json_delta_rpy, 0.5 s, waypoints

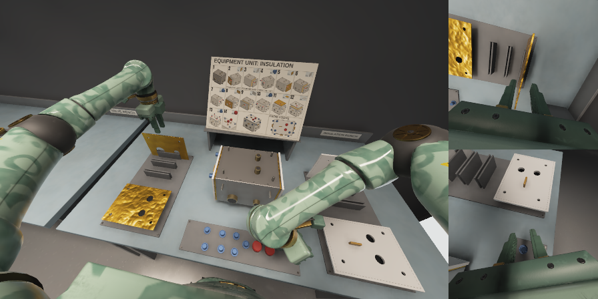R 280 -190 71, 12 -64 -76, -90 -40 19, 28. L 581 374 188, 1 0 -100, 100 0 1, 30. Base. Camera 128 15 574, 69 12 -71, 18 -98 0

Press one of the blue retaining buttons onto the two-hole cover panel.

{"right": {"position": {"x": -9.3, "y": 21.4, "z": -13.6}, "rotation": {"roll": -1.1, "pitch": -12.0, "yaw": -12.9}}, "left": {"position": {"x": -0.1, "y": -0.1, "z": 0.1}}, "base": {"forward": 0.0, "left": -0.1, "turn_left": 0.0}}
